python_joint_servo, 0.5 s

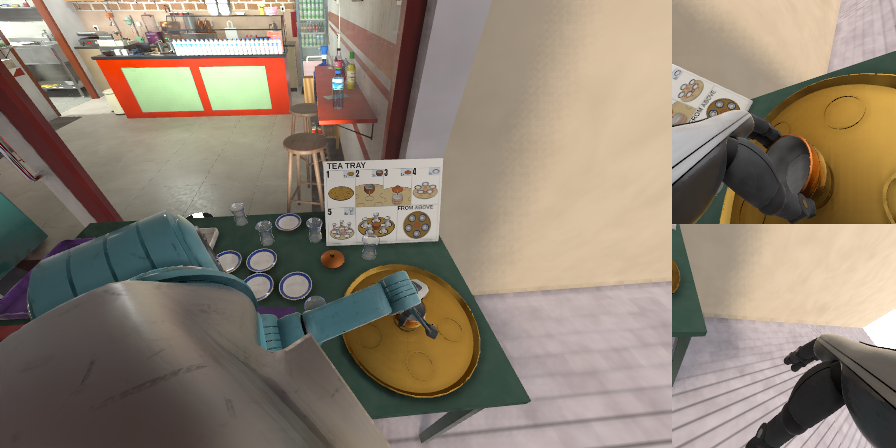R joints 3 31 -3 137 23 -95 24, 383 -277 211, 0 0 -100, 100 0 0, 96, tips 15 -12 123, 21 106 124, 4 106 125. L joints 6 12 -18 103 -7 -71 34, 452 212 53, 0 0 -100, -98 -22 0, 72, tips 16 -3 125, 21 -91 125, 4 -90 125. Torso joints 429. Base. Head 52 42. Camera 85 66 673, 46 59 -67, 79 -62 0
right.servo_j([0.061, 0.549, -0.049, 2.391, 0.403, -1.655, 0.423])
right.gripper.move(0.096)
right.move_thumb(0.015, -0.012, 0.123)
right.move_index(0.021, 0.106, 0.124)
right.move_middle(0.004, 0.106, 0.125)
left.servo_j([0.113, 0.211, -0.314, 1.800, -0.130, -1.248, 0.599])
left.gripper.move(0.072)
left.move_thumb(0.016, -0.003, 0.125)
left.move_index(0.021, -0.091, 0.125)
left.move_middle(0.004, -0.090, 0.125)
torso.move(0.429)
base.move(0.000, 0.000, 0.000)
head.move(0.908, 0.733)

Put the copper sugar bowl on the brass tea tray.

right.servo_j([0.063, 0.548, -0.051, 2.389, 0.402, -1.655, 0.423])
left.servo_j([0.106, 0.206, -0.317, 1.744, -0.142, -1.186, 0.611])
left.gripper.move(0.058)
left.move_thumb(0.016, -0.016, 0.125)
left.move_index(0.021, -0.082, 0.125)
left.move_middle(0.004, -0.086, 0.125)
